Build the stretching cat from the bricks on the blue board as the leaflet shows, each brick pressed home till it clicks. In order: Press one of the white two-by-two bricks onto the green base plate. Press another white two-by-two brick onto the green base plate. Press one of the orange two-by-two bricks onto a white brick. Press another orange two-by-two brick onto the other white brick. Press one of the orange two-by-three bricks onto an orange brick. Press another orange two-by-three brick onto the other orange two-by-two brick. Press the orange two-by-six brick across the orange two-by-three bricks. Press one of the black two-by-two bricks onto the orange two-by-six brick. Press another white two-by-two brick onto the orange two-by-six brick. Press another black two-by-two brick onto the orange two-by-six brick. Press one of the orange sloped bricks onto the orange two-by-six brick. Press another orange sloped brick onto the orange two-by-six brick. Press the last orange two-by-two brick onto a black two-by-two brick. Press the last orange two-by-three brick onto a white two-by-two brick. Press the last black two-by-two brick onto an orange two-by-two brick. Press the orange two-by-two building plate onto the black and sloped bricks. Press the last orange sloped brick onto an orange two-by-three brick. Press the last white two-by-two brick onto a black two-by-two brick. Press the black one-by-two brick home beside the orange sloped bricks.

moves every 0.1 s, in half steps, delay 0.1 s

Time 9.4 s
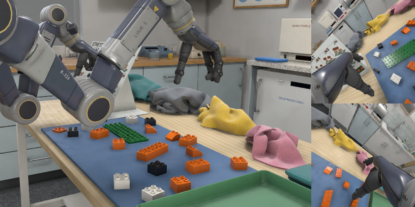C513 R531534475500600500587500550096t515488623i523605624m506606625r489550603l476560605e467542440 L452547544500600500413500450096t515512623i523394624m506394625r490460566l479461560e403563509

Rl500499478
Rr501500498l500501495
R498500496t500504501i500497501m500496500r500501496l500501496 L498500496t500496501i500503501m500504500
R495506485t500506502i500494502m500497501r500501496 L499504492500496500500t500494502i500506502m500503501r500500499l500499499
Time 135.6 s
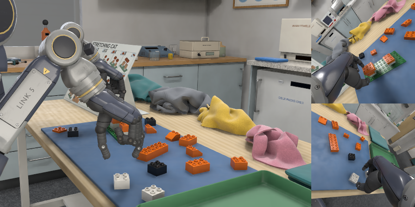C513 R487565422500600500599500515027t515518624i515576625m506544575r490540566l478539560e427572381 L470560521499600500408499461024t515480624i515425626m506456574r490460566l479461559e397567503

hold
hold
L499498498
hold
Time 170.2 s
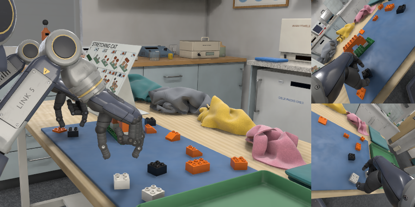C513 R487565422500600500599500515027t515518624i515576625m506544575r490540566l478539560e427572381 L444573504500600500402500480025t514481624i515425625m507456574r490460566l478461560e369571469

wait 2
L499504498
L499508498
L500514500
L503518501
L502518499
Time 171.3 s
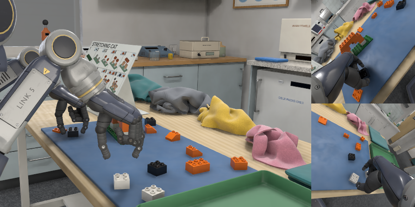C513 R487565422500600500599500515027t515518624i515576625m506544575r490540566l478539560e427572381 L444579504500600500402500480025t514481624i515425625m507456574r490460566l478461560e366570465

hold
Lt500496500i500503500
Lt500488500i500511500
Lt500488500i500511500
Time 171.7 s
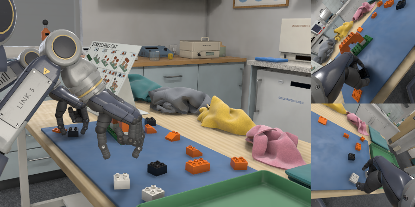C513 R487565422500600500599500515027t515518624i515576625m506544575r490540566l478539560e427572381 L444579504500600500402500480022t515479624i515427625m507456574r490460566l478461560e366570465

Lt501488500i501511500
Lt501498499i501503499
Lt501494497i501507497m500500498r500500498l500500498
Lt502489496i502511496m500500497r500500497l501500497
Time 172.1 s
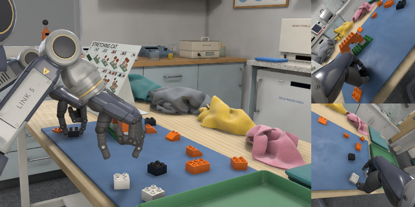C513 R487565422500600500599500515027t515518624i515576625m506544575r490540566l478539560e427572381 L444579504500600500402500480015t515474626i515431626m507456574r490460566l478461560e366570465

Lt501488497m500500497r500500497
Lm500500497r500500497l501499497
Lm500500497r500500497
Lm500500497r500500497l500500498
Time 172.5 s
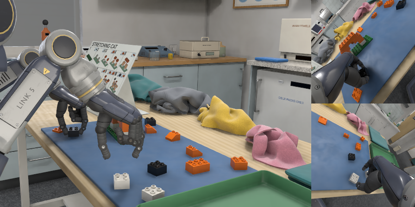C513 R487565422500600500599500515027t515518624i515576625m506544575r490540566l478539560e427572381 L444579504500600500402500480015t515474624i516432625m507456570r490460563l479461556e366570465

Lm500500497r500500497l500500498
hold
L497498499m500500497r500499497l500499498
L499484498
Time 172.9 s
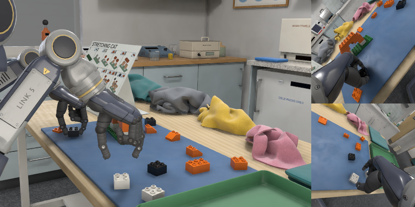C513 R487565422500600500599500515027t515518624i515576625m506544575r490540566l478539560e427572381 L444579504500600500402500480015t515474624i516432625m507456566r490460559l479460553e366570465

L499466498
L497448497m500499498r499499499l500499499
L495432498
L498420501
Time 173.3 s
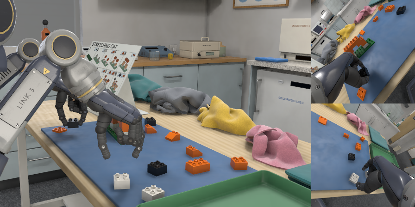C513 R487565422500600500599500515027t515518624i515576625m506544575r490540566l478539560e427572381 L444570504500600500402501480015t515474624i516432625m507455563r490458557l479459552e370571470

L507418506500498500500r500499499
L530440524500494500500
L558468542500488500500
L570486550500486500500
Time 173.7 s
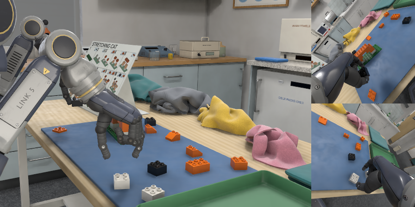C513 R487565422500600500599500515027t515518624i515576625m506544575r490540566l478539560e427572381 L449556508501600501403501477015t515474624i516432625m507455563r490457556l478458551e387572491

L573494551502486499500
L570498550502486499500e536482541
L564502546502486499500
L555508539502488499500
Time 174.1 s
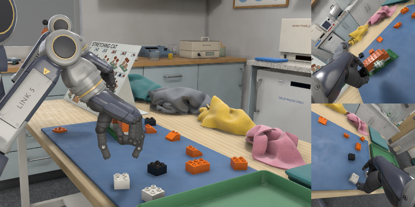C513 R487565422500600500599500515027t515518624i515576625m506544575r490540566l478539560e427572381 L465555519500600501406500467015t515474624i516432625m507455563r490457556l478458551e398568502

L541514528501492497500
L521520517
L505524506502498499500
L501520502
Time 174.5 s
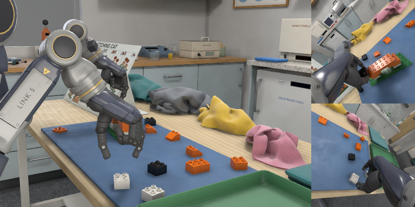C513 R488565422500600500599500515027t515518624i515576625m506544575r490540566l478539560e427572381 L473558525500600501408501462015t515474624i516432625m507455563r490457556l478458551e401566505

L502512499
L499506498
L499504498
L499502498
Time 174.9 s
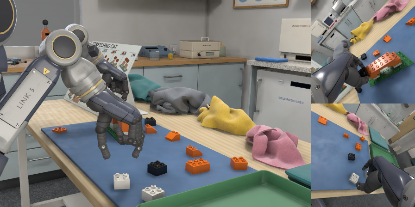C513 R487565422500600500599500515027t515518624i515576625m506544575r490540566l478539560e427572381 L473561525500600502408501461015t515474624i516432625m507455563r490457556l478458551e399567503

hold
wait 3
L499500498
L499502498
L500504500
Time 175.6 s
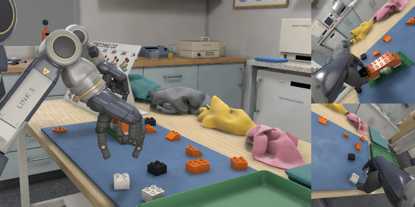C513 R487565422500600500599500515027t515518624i515576625m506544575r490540566l478539560e427572381 L473561525500600502408501461015t515474624i516432625m507455563r490457556l478458551e399567503

L498506501
L497506499
L499506498
hold
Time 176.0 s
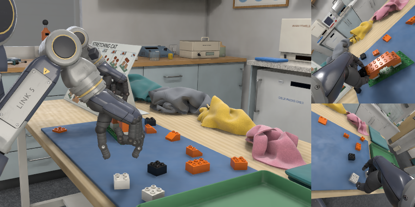C513 R487565422500600500599500515027t515518624i515576625m506544575r490540566l478539560e427572381 L473563525500600502408501461015t515474624i516432625m507455563r490457556l478458551e398568502

hold
hold
L500506500
hold
L500508500t502489497
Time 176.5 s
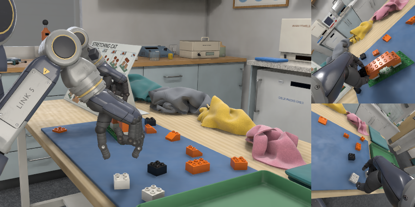C513 R487565422500600500599500515027t515518624i515576625m506544575r490540566l478539560e427572381 L474563525500600502408501461015t515474624i516433625m507455563r490457556l478458551e398568502

L499508498
hold
hold
hold
L500500500500500500500
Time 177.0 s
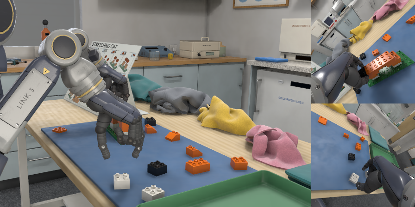C513 R487565422500600500599500515027t515518624i515576625m506544575r490540566l478539560e427572381 L474564525501600502408501461015t515474624i516433625m507455563r490457556l478458551e397568501

hold
L499500498
hold
L500500500
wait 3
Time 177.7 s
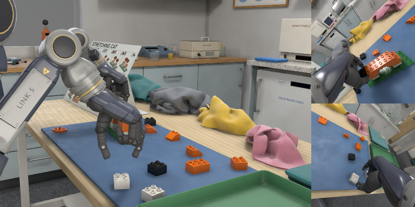C513 R487565422500600500599500515027t515518624i515576625m506544575r490540566l478539560e427572381 L474563525500600502408501461016t515474624i516433625m507455563r490457556l478458551e398568502

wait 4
Lt502491499i500507499
Lt501496500i500503500
Lt500501500i500499500
Lt500501500i500498500
Lt500503500i500497500
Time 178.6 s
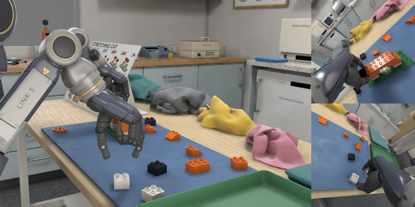C513 R487565422500600500599500515027t515518624i515576625m506544575r490540566l478539560e427572381 L474563525501600502408501461018t515476624i515432625m507455563r490457556l478458551e398568502

L497498499i500497500
hold
Lt500502500i500498500m500501503r500501502l500501501
Li500498500m500501506r500501504l501503503
Li500498500r500503505l500502505
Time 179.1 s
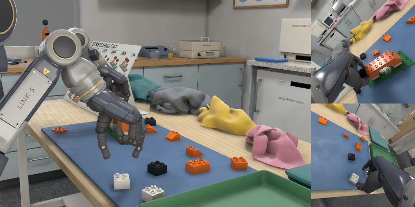C513 R487565422500600500599500515027t515518624i515576625m506544575r490540566l478539560e427572381 L474563525501600502408501461022t515479624i515429625m507455563r490458556l478458551e397568502

Lt500501500m499500506r500501506l500501503
Lm499500506l500500502
Lr500499503l501500502
Li500499500m500500502r500500502
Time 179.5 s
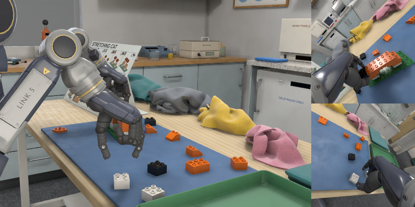C513 R487565422500600500599500515027t515518624i515576625m506544575r490540566l478539560e427572381 L474563525501600502408501461024t515480624i515426625m506456570r490460563l478461556e397568502

Lm500500501r500500502l500500502
Ll500500502
L499490498
R500502500 L498478501
R500504500 L484464509500502500500
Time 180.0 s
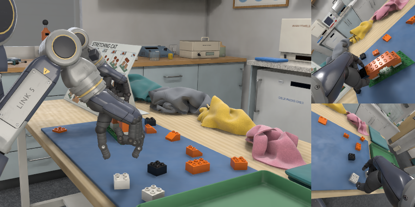C513 R487565422500600500599500515027t515518624i515576625m506544575r490540566l478539560e427572381 L474563525500600502408501461024t515480624i515425625m506456574r490460566l479461559e398568502

R498506501 L467460519500506500500
R496508502 L446470531500510500500
R496510502t500501500 L432486539498516501500
R498510501t499500500 L427496543498518501500
